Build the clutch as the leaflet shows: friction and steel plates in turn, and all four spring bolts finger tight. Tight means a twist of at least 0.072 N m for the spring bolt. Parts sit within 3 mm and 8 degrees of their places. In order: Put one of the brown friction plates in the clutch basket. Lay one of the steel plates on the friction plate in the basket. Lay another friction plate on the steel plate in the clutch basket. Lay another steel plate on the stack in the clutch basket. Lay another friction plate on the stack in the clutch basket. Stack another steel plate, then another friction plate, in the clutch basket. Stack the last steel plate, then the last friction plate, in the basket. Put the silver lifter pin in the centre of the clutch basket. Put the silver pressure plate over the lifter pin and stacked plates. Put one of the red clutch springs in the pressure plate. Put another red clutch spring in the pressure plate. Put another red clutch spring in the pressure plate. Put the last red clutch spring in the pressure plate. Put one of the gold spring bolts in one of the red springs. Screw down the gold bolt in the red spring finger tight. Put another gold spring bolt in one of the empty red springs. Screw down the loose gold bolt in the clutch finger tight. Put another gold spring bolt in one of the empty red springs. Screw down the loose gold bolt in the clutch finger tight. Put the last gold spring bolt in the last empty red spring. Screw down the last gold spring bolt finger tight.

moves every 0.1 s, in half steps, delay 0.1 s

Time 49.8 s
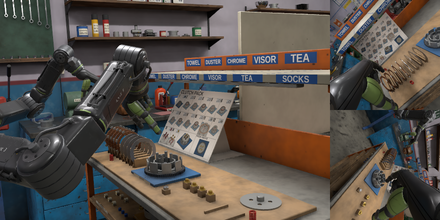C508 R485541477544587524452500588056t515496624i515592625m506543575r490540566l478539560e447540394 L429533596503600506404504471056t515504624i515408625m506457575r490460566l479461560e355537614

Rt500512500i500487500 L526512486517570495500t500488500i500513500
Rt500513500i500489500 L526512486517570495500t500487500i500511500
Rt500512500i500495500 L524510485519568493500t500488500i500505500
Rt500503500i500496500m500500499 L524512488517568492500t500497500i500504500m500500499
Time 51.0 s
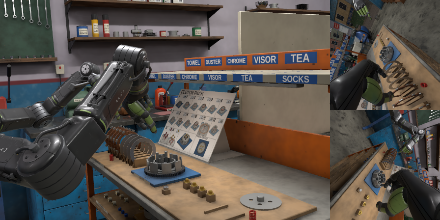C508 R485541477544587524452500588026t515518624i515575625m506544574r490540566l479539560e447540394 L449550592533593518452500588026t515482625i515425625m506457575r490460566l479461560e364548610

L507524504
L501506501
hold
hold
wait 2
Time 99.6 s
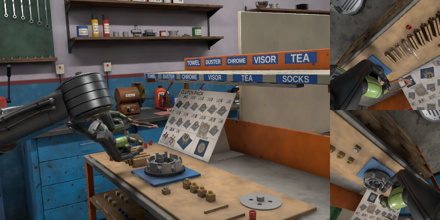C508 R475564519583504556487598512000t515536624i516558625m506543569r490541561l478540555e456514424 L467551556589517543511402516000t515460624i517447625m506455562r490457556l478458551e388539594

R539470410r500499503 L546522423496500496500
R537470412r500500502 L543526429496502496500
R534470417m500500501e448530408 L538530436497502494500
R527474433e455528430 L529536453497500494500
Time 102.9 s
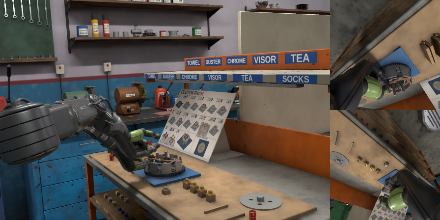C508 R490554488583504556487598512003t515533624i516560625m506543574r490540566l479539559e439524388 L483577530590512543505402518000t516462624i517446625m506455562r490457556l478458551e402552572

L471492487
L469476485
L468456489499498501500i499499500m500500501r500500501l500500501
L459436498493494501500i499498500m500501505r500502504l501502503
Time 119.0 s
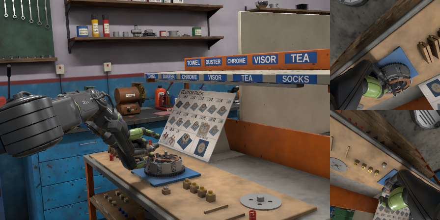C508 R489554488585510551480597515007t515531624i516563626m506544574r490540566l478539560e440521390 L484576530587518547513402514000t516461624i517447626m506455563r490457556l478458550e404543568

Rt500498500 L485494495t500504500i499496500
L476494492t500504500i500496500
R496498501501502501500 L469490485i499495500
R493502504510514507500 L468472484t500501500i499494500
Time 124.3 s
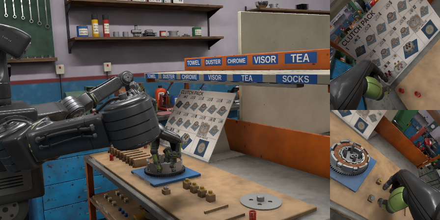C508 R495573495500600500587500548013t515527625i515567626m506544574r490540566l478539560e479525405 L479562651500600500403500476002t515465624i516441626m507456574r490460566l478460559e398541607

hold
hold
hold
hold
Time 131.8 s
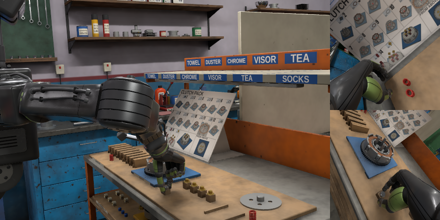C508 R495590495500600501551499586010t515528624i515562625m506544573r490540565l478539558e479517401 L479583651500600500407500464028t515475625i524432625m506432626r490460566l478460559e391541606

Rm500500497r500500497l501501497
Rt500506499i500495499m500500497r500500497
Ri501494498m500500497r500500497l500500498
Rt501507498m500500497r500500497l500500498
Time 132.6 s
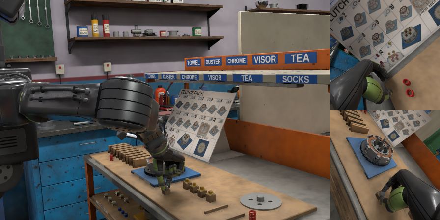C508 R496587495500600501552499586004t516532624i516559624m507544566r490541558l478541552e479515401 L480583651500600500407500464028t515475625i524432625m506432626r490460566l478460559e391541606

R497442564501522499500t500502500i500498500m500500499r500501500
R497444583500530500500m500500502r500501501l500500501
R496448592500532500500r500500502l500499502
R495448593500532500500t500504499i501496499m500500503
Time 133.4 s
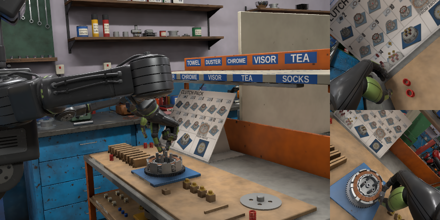C508 R495568528500600501581500559005t515532624i516560625m507544568r490541560l478540554e490505437 L479583651500600500407500464028t515475625i524432625m506432626r490460566l478460559e390541606

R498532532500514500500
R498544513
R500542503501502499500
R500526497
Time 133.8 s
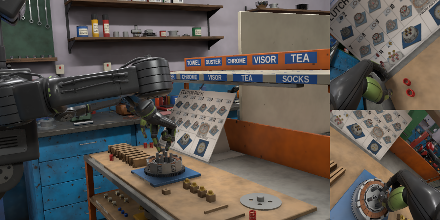C508 R495573538500600500587500548005t515532624i516560625m507544568r490541560l478540554e490508451 L479583651500600500407500464028t515475625i524432625m506432626r490460566l478460559e390541607

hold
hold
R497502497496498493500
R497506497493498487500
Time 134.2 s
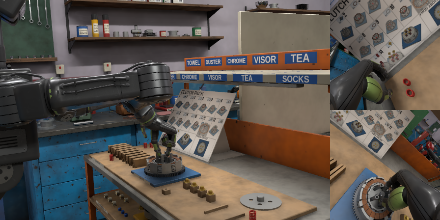C508 R495576538501600501588499548005t515532624i516560625m507544568r490541560l478540554e490510451 L479583651500600500407500464028t515475625i524432625m506432626r490460566l478460559e390541607

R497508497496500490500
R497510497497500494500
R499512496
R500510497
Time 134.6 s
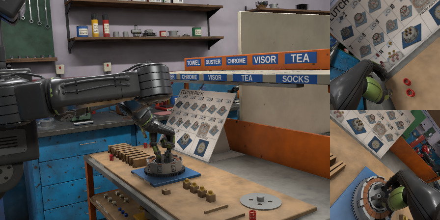C508 R495579537508600497587495549005t515532624i516560625m507544568r490541560l478540554e489511454 L479583651500600500407500464028t515475625i524432625m506432626r490460566l478460559e390541607

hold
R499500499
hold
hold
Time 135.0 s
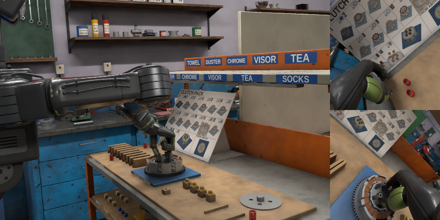C508 R495580537508600497587495549005t515532624i516560625m507544568r490541560l478540554e489512455 L479583651500600500407500464028t515475625i524432625m506432626r490460566l478460559e390541607

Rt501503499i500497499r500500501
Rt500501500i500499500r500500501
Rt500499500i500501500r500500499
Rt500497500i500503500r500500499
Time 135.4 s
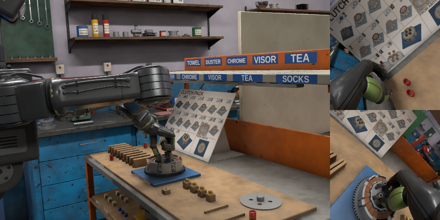C508 R495580537508600497587495549005t515532624i516560625m507544568r490541560l478540554e489512455 L479583651500600500407500464028t515475625i524432625m506432626r490460566l478460559e390541607

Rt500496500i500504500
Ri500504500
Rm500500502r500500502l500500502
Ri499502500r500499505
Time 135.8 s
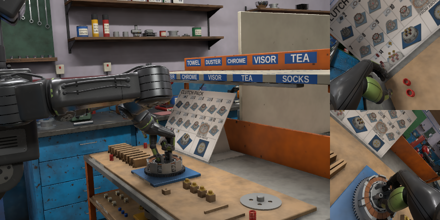C508 R495580537508600497587495549011t515528624i516564625m507544568r490541559l478540554e489512455 L479583651500600500407500464028t515475625i524432625m506432626r490460566l478460559e390541607

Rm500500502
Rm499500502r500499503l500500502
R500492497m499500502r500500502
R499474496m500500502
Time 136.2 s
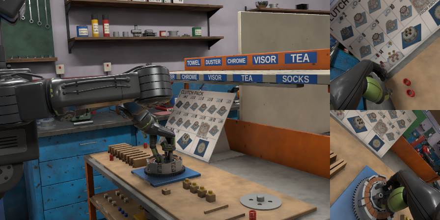C508 R495580537508600497587495549012t515528624i515566625m506544571r491540565l478540557e489512455 L479583651500600500407500464028t515475625i524432625m506432626r490460566l478460559e390541607

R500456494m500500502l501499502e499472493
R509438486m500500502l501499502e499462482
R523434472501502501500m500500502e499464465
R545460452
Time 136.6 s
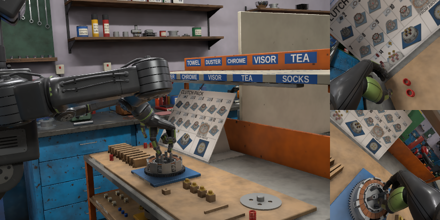C508 R496572536508600497587495549012t515528624i515566625m506544573r490540566l479539559e489506452 L479583651500600500407500464028t515475625i524432625m506432626r490460566l478460559e390541606

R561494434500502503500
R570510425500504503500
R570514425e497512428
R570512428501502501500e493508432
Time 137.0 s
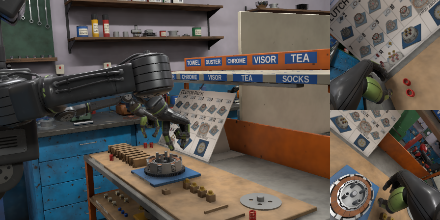C508 R508568524506600497588496547012t515528624i515566625m506544574r491540566l479539559e490506437 L479583651500600500407500464028t515475625i524432625m506432626r490460566l478460559e390541606

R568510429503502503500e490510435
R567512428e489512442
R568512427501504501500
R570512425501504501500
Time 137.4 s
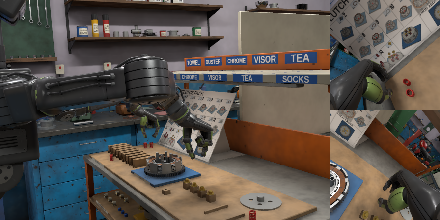C508 R524571508504600498589497546012t515528624i515566625m506544574r491540566l479539559e488508422 L479583651500600500407500464028t515475625i524432625m506432626r490460566l478460559e390541607

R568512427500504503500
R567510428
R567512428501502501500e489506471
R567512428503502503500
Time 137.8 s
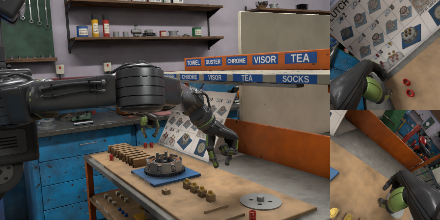C508 R541575490502600499590499543012t515528624i515566625m506544574r491540566l479539559e484511411 L479583651500600500407500464028t515475625i524432625m506432626r490460566l478460559e390541606

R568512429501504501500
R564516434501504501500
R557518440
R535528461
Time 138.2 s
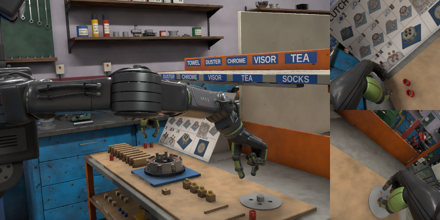C508 R554578477500600500591500541012t515528624i515566625m506544574r491540566l479539559e483513409 L479583651500600500407500464028t515475625i524432625m506432626r490460566l478460559e390541606

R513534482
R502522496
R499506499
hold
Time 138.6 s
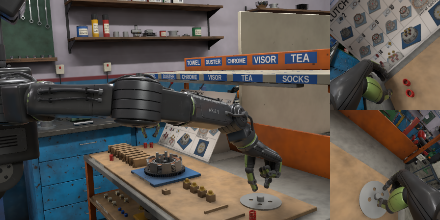C508 R560584471500600500591500541012t515528624i515566625m506544574r491540566l479539559e484516409 L480583651500600500407500464028t515475625i524432625m506432626r490460566l478460559e390541606

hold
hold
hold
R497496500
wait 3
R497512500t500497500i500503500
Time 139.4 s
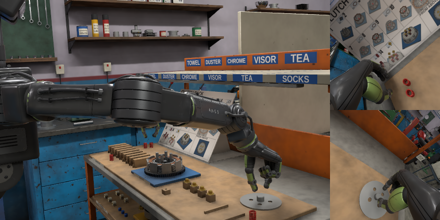C508 R560584472500600500591500541012t515528624i515566625m506544574r491540566l479539559e484516409 L479583651500600500407500464028t515475625i524432625m506432626r490460566l478460559e390541606

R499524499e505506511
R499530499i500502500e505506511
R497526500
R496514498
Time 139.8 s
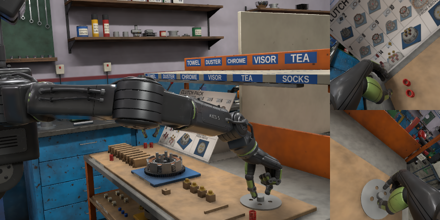C508 R560590471500600500591500541016t515525624i515569625m506544574r491540566l479539559e484517411 L480583651500600500407500464028t515475625i524432625m506432626r490460566l478460559e390541606

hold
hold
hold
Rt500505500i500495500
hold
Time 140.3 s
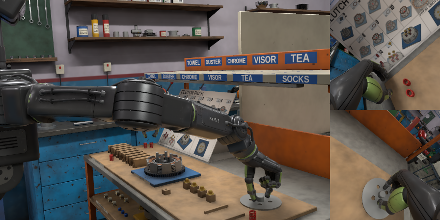C508 R560591471500600500591500541015t515526624i515568625m506544574r491540566l479539559e484518411 L479583651500600500407500464028t515475625i524432625m506432626r490460566l478460559e390541607

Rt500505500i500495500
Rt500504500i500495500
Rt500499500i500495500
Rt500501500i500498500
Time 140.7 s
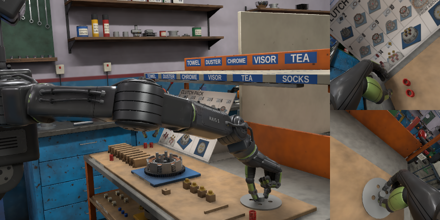C508 R560591471500600500591500541009t515529625i515562626m506544574r491540566l479539559e484518411 L479583651500600500407500464028t515475625i524432625m506432626r490460566l478460559e390541607

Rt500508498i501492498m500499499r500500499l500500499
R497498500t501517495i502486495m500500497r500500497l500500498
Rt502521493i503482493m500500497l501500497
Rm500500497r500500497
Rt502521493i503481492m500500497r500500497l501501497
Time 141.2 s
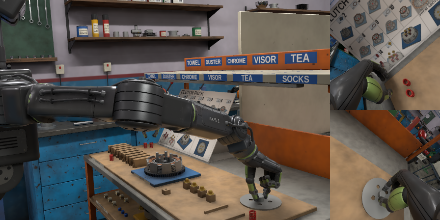C508 R560591471500600500591500541006t515531624i516560625m506544571r491540563l479539557e484518411 L480583651500600500407500464028t515475625i524432625m506432626r490460566l478460559e390541607

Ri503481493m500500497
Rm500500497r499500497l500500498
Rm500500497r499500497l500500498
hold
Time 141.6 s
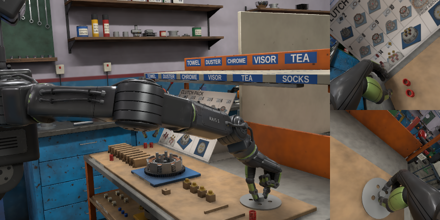C508 R560591471500600500591500541006t515531624i515560625m507544568r490540560l479540554e484518411 L480583651500600500407500464028t515475625i524432625m506432626r490460566l478460559e390541607

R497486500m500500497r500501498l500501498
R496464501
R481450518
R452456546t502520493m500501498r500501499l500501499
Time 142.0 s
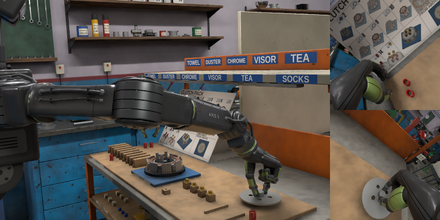C508 R559586472500600500591500541006t515532624i515561626m507544564r490541557l479541552e484517410 L480583651500600500407500464028t515475625i524432625m506432626r490460566l478460559e390541607

R433464566500498500500
R426470573500496500500e507484516
R425472575r500502499e509480524
R426474573500498500500
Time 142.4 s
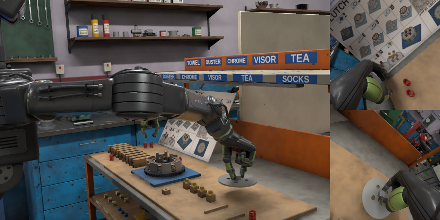C508 R545579486501600500590499543006t515532624i515561626m507545563r490542556l478541551e484513410 L479582651500600500407500464028t515475625i524432625m506432626r490460566l478460559e390541607

R426474573500496500500
R426472573
R426472573
R426474573499496501500e514480556
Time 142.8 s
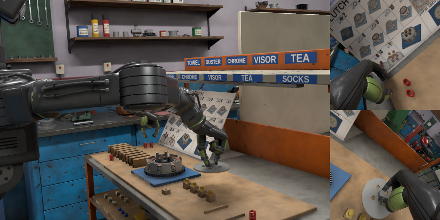C508 R527573505501600500590499544006t515532624i515561626m507545563r490543556l478541551e487510419 L479583651500600500407500464028t515475625i524432625m506432626r490460566l478460559e390541607

R426474573e513478557
R426472573500496500500e511482564
R426472573e508484570
R425474572501498501500e505484575
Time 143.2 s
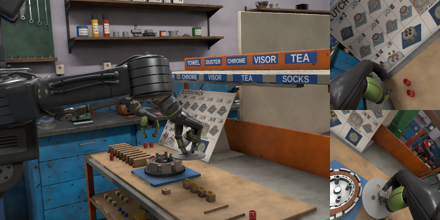C508 R513568519501600500588499547006t515532624i515561626m507545563r490543556l478541551e489506429 L479583651500600500407500464028t515475625i524432625m506432626r490460566l478460559e390541606

R426476570501496501500e501484576
R432478568
R445496552500498500500
R468520528
